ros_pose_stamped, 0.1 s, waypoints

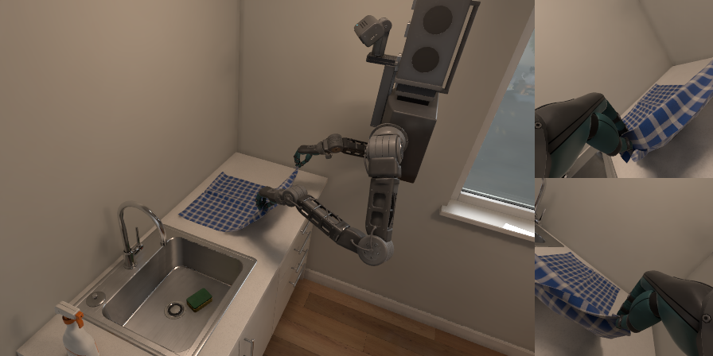R 439 -148 1123, 33 3 -94, 94 10 33, 0, tips 14 38 125, 18 51 126, 4 50 125, -12 47 122. L 459 232 1113, 31 -11 -94, -89 32 -33, 0, tips 14 -37 125, 19 -51 125, 4 -49 127, -13 -47 122. Base. Camera 16 1363 2060, 30 -78 -55, -91 -40 6
right_pose: {position: {x: 0.4389, y: -0.1483, z: 1.1225}, orientation: {x: 0.659, y: 0.734, z: 0.123, w: 0.112}}
right_gripper: {position: 0.0000}
right_thumb: {thumb_x: 0.0136, thumb_y: 0.0375, thumb_z: 0.1255}
right_index: {index_x: 0.0178, index_y: 0.0512, index_z: 0.1257}
right_middle: {middle_x: 0.0039, middle_y: 0.0501, middle_z: 0.1251}
right_ring: {ring_x: -0.0125, ring_y: 0.0465, ring_z: 0.1221}
left_pose: {position: {x: 0.4592, y: 0.2317, z: 1.1130}, orientation: {x: -0.565, y: 0.808, z: -0.136, w: 0.099}}
left_gripper: {position: 0.0000}
left_thumb: {thumb_x: 0.0144, thumb_y: -0.0368, thumb_z: 0.1253}
left_index: {index_x: 0.0194, index_y: -0.0511, index_z: 0.1255}
left_middle: {middle_x: 0.0035, middle_y: -0.0493, middle_z: 0.1267}
left_ring: {ring_x: -0.0126, ring_y: -0.0473, ring_z: 0.1220}
base: {forward: 0.0000, left: 0.0000, turn_left: 0.000}

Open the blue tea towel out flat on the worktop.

right_pose: {position: {x: 0.3719, y: -0.1449, z: 1.0425}, orientation: {x: 0.664, y: 0.740, z: 0.080, w: 0.074}}
right_gripper: {position: 0.0003}
right_thumb: {thumb_x: 0.0176, thumb_y: 0.0648, thumb_z: 0.1147}
right_index: {index_x: 0.0195, index_y: 0.0346, index_z: 0.1194}
right_middle: {middle_x: 0.0047, middle_y: 0.0437, middle_z: 0.1217}
right_ring: {ring_x: -0.0125, ring_y: 0.0464, ring_z: 0.1220}
left_pose: {position: {x: 0.3922, y: 0.2351, z: 1.0430}, orientation: {x: -0.566, y: 0.817, z: -0.088, w: 0.065}}
left_thumb: {thumb_x: 0.0178, thumb_y: -0.0633, thumb_z: 0.1145}
left_index: {index_x: 0.0200, index_y: -0.0373, index_z: 0.1192}
left_middle: {middle_x: 0.0047, middle_y: -0.0398, middle_z: 0.1216}
left_ring: {ring_x: -0.0126, ring_y: -0.0481, ring_z: 0.1220}
base: {forward: 0.0010, left: 0.0000, turn_left: 0.000}
